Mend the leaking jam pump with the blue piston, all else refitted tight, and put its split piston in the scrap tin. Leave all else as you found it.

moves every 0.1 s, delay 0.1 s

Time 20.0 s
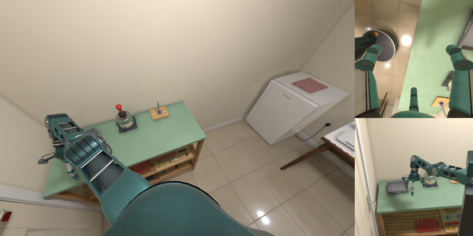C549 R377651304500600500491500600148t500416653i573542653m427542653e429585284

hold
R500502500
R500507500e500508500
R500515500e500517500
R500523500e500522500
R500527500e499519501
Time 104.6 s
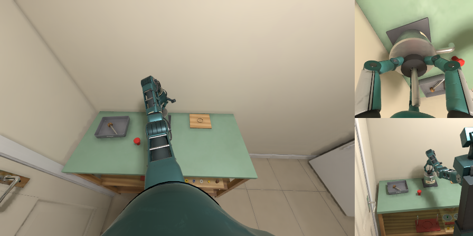C549 R466641387485599502420489441049t500466651i529517651m472516652e478597313

R501499499500525499500
R501499498499509500500t500528488i463479478m535480478
Rt500528488i463479479m534481479
Rm534481479
R501499498500503501500i464479479m534481479
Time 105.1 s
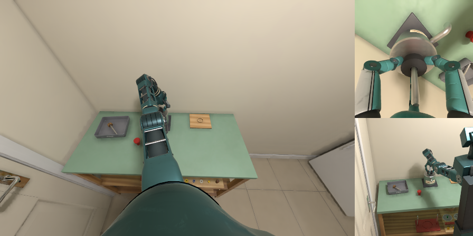C549 R466641387488599508403490478050t500466651i529517651m473515651e474589315

hold
hold
Rt500514495i480489492m518490492
R501499498500503501500t500499500i499500500m501500500
R501499498500502501500i501500500m499500500
R501498499500500501500t500499500i501501500m499500500
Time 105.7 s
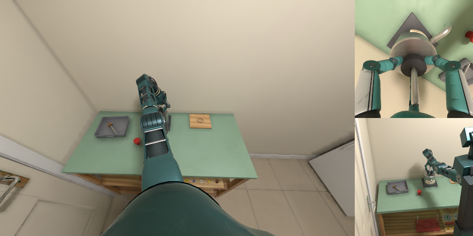C549 R466641387488599508403490478054t500463651i530517652m471517652e475590315

R501492500499494500500t500499500i502501500m500500499
R500483501498486498500t500498500i502501500m500500499
R499469501497482493500t500495500i505503500m494503499
R497459500496482489500t500498500i503502500m495503500
R495454497497486491500t500499501m496502501
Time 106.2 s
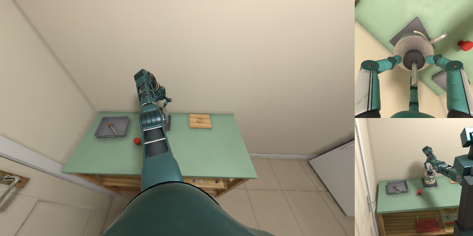C549 R466629387496600502410497457063t500459651i534520652m466519651e472584316

R493457493498490495500
R486468483499488498500
R479479472500484500500
R474496465500481500500
R472514463500479500500i500500501
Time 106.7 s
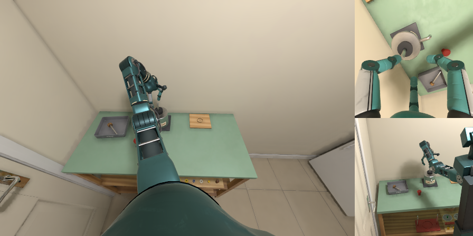C549 R458615376500600501424500435064t500460652i535520652m465520652e466591312

R471530463499479500500
R473538464499480500500
R475540466499482500500
R475541467499482500500
R475540467499482500500
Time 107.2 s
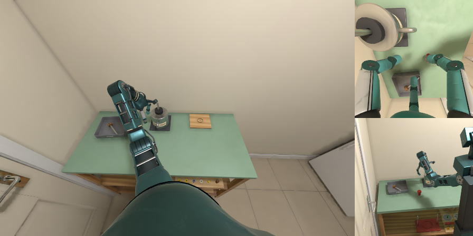C549 R444633358500600500451500413064t500460652i535520653m465520652e463614296

R475541467500481500500
R477540469500482500500
R479539472500484501500
R485533480499489501500
R492526489499494500500
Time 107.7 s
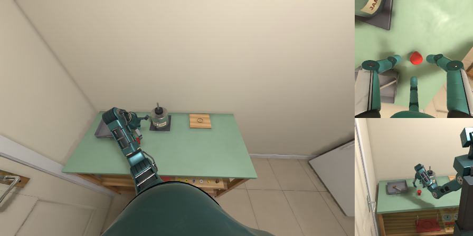C549 R433653343500600500478500402064t500460652i535520653m465520652e464629281

R497517497500498500500
R499509499
R500504500
R500501500
hold
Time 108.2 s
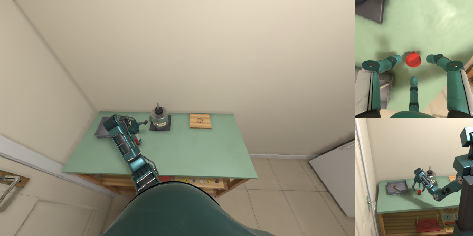C549 R432658342500600500480500402064t500460652i535520653m465520652e465630279

hold
R500507500
R500515501
R501519500
R500516501t500503500i497498500m502499500
R500510500t500508500i492495500m507496500
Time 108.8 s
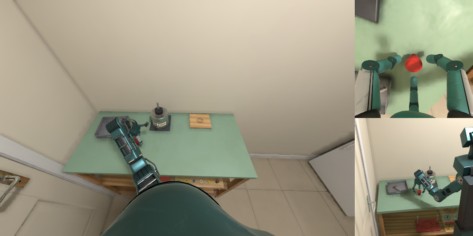C549 R432665343500600500480500402063t500461652i534520653m465520652e466632277

Rt500512500i489494500m510494500
Rt500511500i490494500m510494500
Rt500508498i489493496m511494497
Rt500501500i498499500m501499500
Rt500506498i492495497m507496497
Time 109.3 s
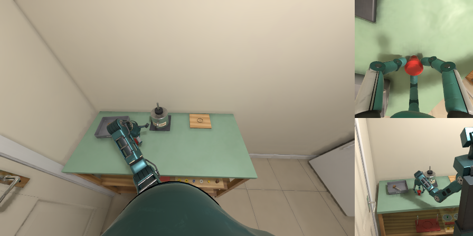C549 R432666343500600500480500402039t500472652i523513652m476514652e466632277

Rt500516494i481489491m518489491
Rt500524489i470483482m529483483
R500498500i472484483m528484484
R501489501t500521490i474485485m526485486
R502478503500501500500t500519491i476486486m524486487
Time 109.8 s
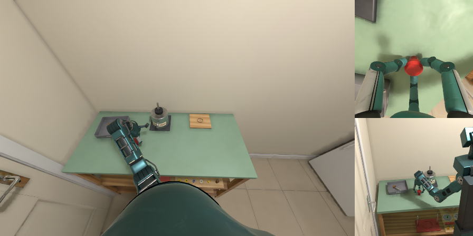C549 R432665342500600500480500402035t500474652i522513652m477513651e466632277

R508467511500503500500t500519492i477486487m523486488
R515460519500504500500t500518492
R522457527500506500500m523486488
R525459532499507500500i477487488m522487489
R526460534499508500500
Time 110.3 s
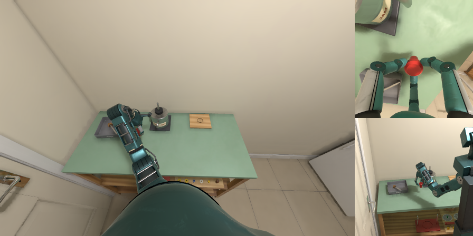C549 R441645353500600500472500404035t500474652i522513652m477513651e465623289

R525460534500508500500
R526460533501507500500
R526459533501507499500
R526459534500507499500
R526460535500508500500
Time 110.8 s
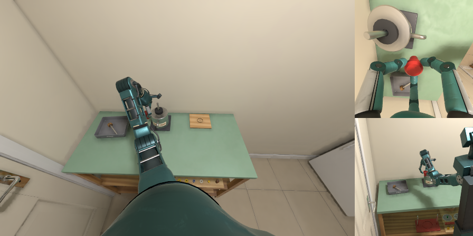C549 R454623371500600500459500409035t500474652i522513652m477513651e468604306

R527466534500508500500
R526473532501507500500
R520482526501506500500i478487488
R513490518501504500500
R507495510
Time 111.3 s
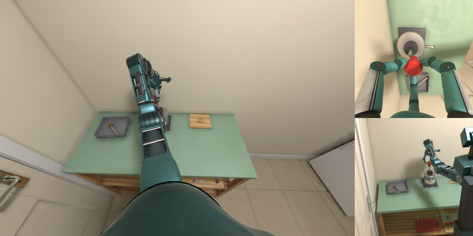C549 R465611385500600499449499414035t500474652i522513652m477513651e473586316

R503498505501501500500
hold
hold
hold
R502503500m521486489
R504506501m521486489
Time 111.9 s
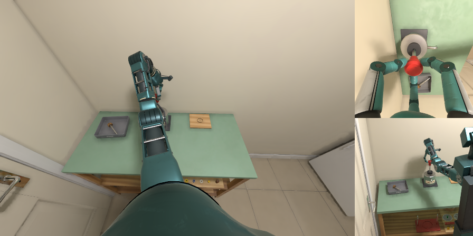C549 R466611387500600500448500414035t500474652i522513652m477513651e474585316

R504508501m521486489
R502508500m521486489
R500505500m521486489
Rm521486489
Rm522486489
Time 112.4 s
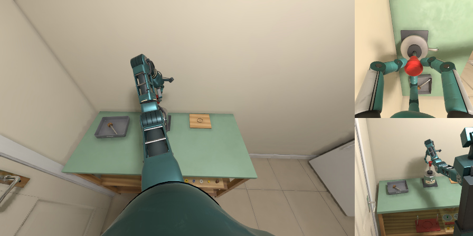C549 R467614387500600501448500414035t500474652i522513652m477513651e474587316

Rm522486489
R500504500m522486489
R500511500m521486489
R500518500m521486489
R499522500m521485489
R499526500t500514494i482490491m518490492
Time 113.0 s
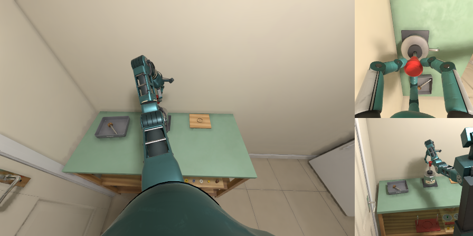C549 R467616388500600501448501415035t500473652i521512651m477513651e474589317

R498518503t500506498i494496498m507496498
R499503501500501500500t500501500i501500500m500500499
Rt500499500i501501500m500500499
R501499500t500499500i501501500m499500499
Rt500498500i501501500m499501500
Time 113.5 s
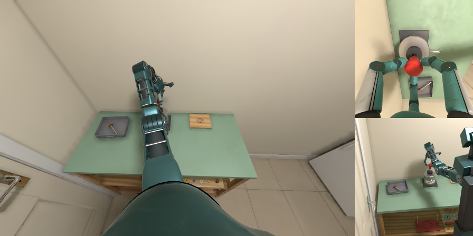C549 R467621387500600500447500415040t500472652i524514652m475515651e474591315

Rt500494500i506503500m495503500
Rt500490500i510506500m490506500
Rm491505501
Rt500495500i506503501m495503501
R500498500m499500501
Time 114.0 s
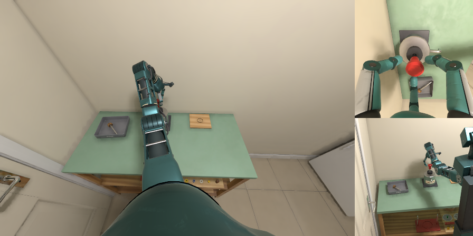C549 R467621387500600500447500415061t500462652i533519652m465520652e475591315

R500490500
R500479498t500496500i503502500m498501500
R501467490503500498500t500491500i507504500m493504500
R503462480505500496500t500486500i512507500m488507500
R505471468508500494500t500483500i515508500m485509500
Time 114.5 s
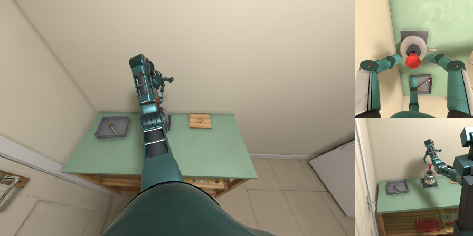C549 R468609383502600504447505415077t500453652i540523653m460523653e473590314

R506482460511500493500t500484500i515509500m485508500
R506492454512500492500
R507496451513500491500
R507500454511500492500
R506501464508500493500
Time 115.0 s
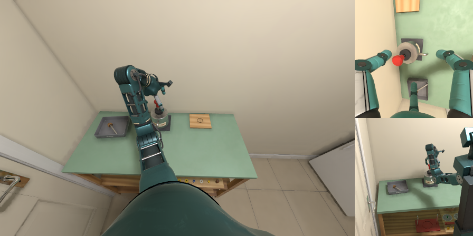C549 R472603362515595526450530419109t500437652i555532653m446531653e468610302

R504501479505500495500
R502501492
hold
hold
hold
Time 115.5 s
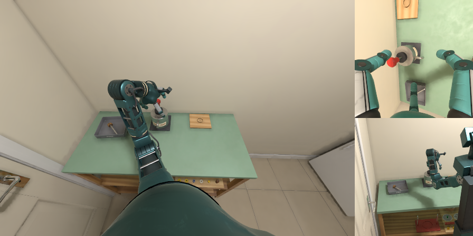C549 R473603356519593531451536420110t500437652i555532653m445531653e467615298

hold
hold
hold
hold
hold
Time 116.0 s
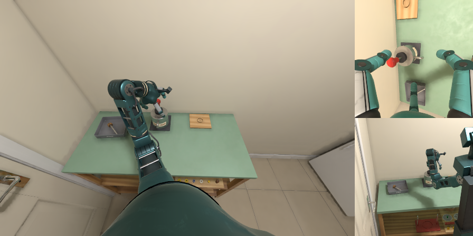C549 R473603356519593531451536420110t500437652i555532653m445531653e467615298

hold
hold
hold
hold
hold
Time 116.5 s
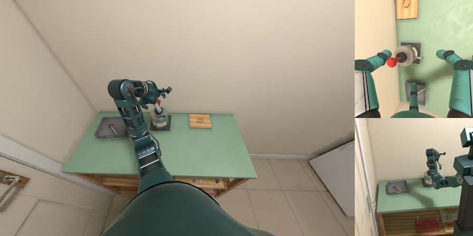C549 R473603356519593531451536420110t500437652i555532653m445531653e467615298

done
